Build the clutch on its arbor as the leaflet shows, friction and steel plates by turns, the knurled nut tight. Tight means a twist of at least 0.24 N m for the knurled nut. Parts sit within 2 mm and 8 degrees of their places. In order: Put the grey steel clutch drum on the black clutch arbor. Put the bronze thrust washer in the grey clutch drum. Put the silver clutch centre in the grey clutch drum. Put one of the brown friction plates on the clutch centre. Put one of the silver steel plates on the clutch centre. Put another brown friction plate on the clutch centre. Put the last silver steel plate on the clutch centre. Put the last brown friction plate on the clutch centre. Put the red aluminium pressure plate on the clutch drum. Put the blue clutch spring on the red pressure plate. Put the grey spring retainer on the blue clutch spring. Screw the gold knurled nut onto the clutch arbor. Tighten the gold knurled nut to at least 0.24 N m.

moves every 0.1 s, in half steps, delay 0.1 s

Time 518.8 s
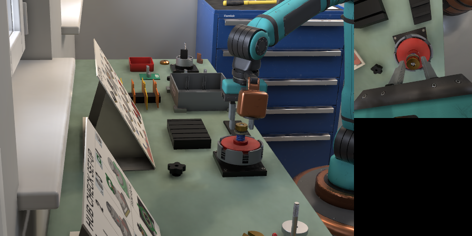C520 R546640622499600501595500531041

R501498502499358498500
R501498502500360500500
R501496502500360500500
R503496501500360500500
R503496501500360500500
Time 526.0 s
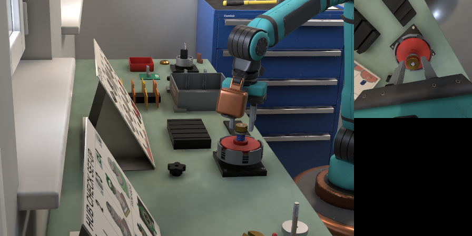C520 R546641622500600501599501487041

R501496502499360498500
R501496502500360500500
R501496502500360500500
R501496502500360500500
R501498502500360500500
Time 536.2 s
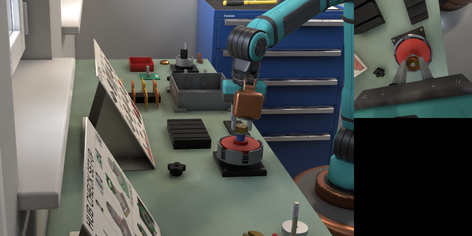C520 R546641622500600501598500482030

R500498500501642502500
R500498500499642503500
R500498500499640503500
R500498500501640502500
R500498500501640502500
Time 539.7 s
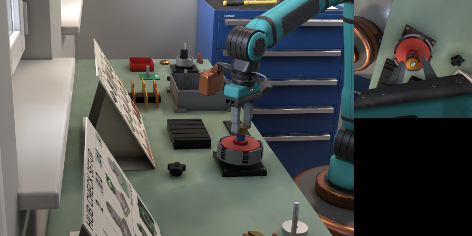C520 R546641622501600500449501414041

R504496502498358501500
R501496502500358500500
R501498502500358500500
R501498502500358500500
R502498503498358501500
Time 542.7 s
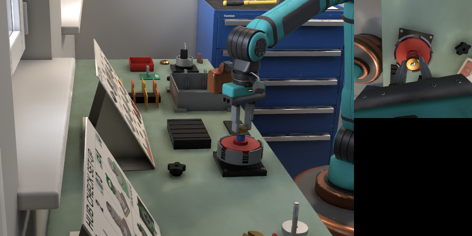C520 R546642622500600499409500459030

R501496502500578500500
R501496502500576500500
R501496502500576500500
R501496502500576500500
R501496502500576500500
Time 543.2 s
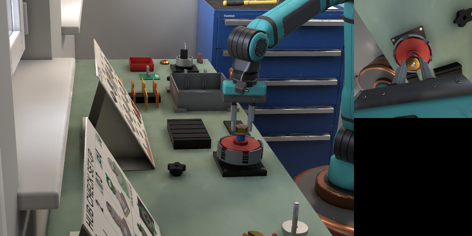C520 R546642622500600499401500511031

R501496502500576500500
R501496502500568500500
R501496502500546500500
R501498502500526500500
hold
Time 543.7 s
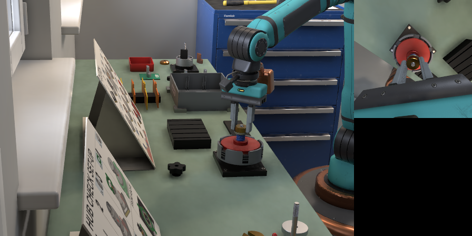C520 R546641622500600500413500548031

hold
hold
R501498502500502500519
hold
hold
hold
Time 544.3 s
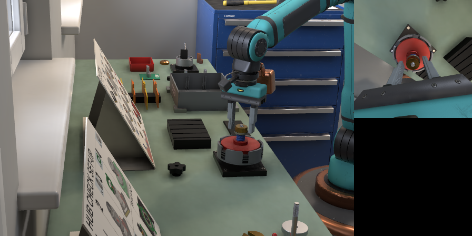C520 R546642622500600500413500550050

R501492502
R501480502
R505462504
R513436513
R528416527
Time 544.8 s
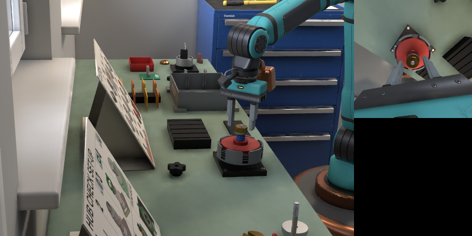C520 R546637622500600500413500550050

R553408551
R571412570
R581422578
R572436572
R557454556
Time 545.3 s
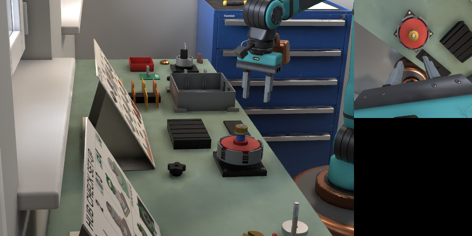C520 R559620635500600499413500550050

R538468539
R522482522
R511490509
hold
hold
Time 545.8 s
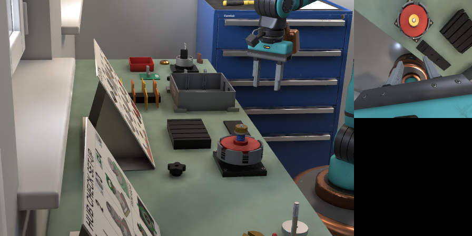C520 R563617639500600500413500550050

hold
hold
hold
hold
hold
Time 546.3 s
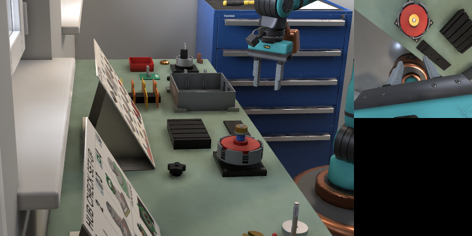C520 R564616639500600500413500550050

hold
hold
hold
hold
hold
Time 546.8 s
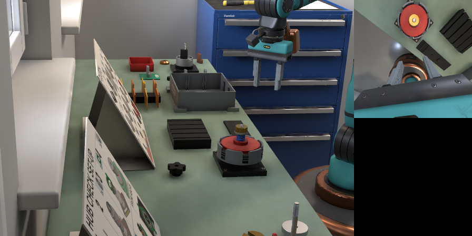C520 R564616639500600500413500550050

done
